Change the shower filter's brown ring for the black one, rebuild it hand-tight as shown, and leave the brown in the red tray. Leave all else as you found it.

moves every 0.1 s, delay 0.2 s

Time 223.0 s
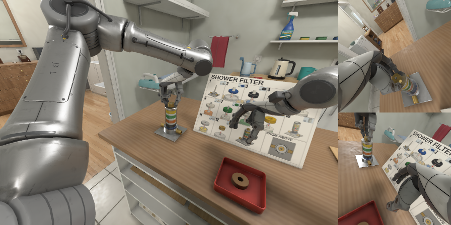C529 R565570343475597499491498600067t512509634i526592636m507593636r489543571e632550256 L503561386500600502590501457028t515473634i525428635m507429636r489456571e446493340 E535528

Li500505500
L501499498t501490499i499504499m500506498r500500499
Lt502479495i499508497m500511496r500500497
Lt503471491i498513495m499515494
L500499498500506500500t502477493i498512496m499513495r500500497
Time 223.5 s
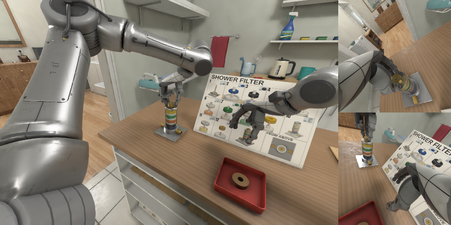C529 R565570343475597499491498600067t512509634i526592636m507593636r489543571e632550256 L503561386500600502590501457025t515473634i526432636m507431636r489456571e446493340 E535528

L500499498500517500500t501483496i498509497m499510496r500500497
L500499498500531500500t501483496m500510496r500500497e476505498
L500499498500546500500t501482495i499510497m500511496r500500497
L500499498500555500500t501478493i499511496m500512495r500499497
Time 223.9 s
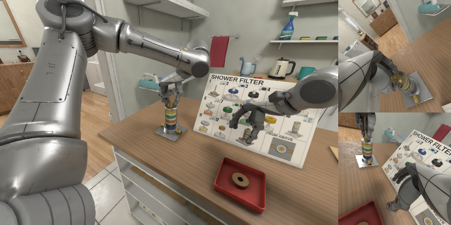C529 R565570343475597499491498600067t512509634i526592636m507593636r489543571e632550256 L503561386500600502585501448023t515471634i525432635m506431635r489456567e443493340 E535528

L500500498500558500500t501476492i498513495m500513494r500499497e445523495
L500500498500558499500t502475492m500514494r500499497
L500499498500558499500t502475492
L499499498500558499500t501475492r500499498
